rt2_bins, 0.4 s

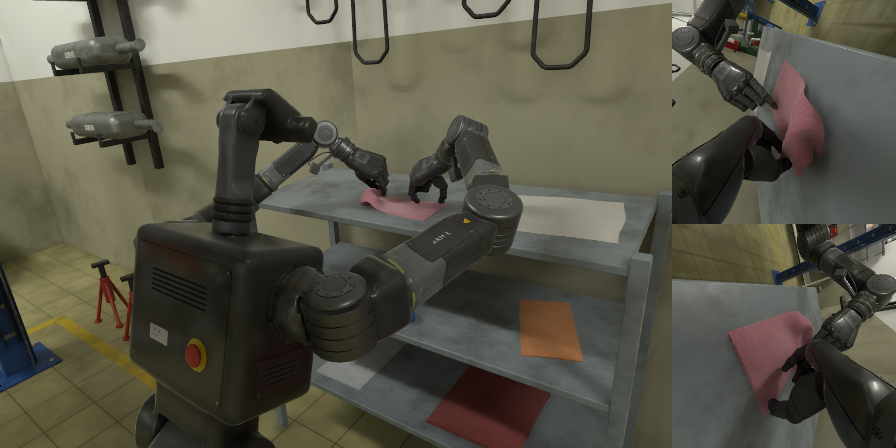R 705 -35 920, 47 15 -87, -34 94 -2, 29, tips 15 16 124, 15 77 126, 6 44 75, -10 40 66, -21 39 60. L 713 121 922, 53 -4 -85, 4 100 -2, 0, tips 13 -43 124, 16 -58 126, 7 -45 63, -10 -43 56, -22 -42 51. Camera -315 -587 1289, 71 61 -34, 62 -78 -9

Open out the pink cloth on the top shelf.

0 128 128 126 128 128 128 176 128 128 128 128 128 128 128 128 128 128 128 128 128 128 128 128 128 128 128 128 128 255 128 128 128 128 128 128 128 128 128 128 128 128 128 128 128
